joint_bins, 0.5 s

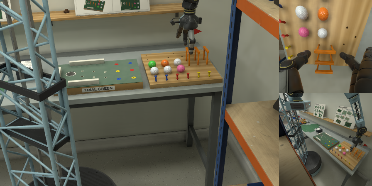R joints 25 79 3 71 -7 30 -57, 764 -291 103, 0 0 -100, 77 63 0, 94, tips 0 -60 176, 30 123 158, 0 57 178, -30 125 157. Torso joints 894. Base. Camera -860 -1033 832, 73 48 -50, 53 -85 -3

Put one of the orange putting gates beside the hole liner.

128 135 128 122 128 127 128 122 128 137 128 128 128 128 128 118 128 128 128 128 128 128 128 128
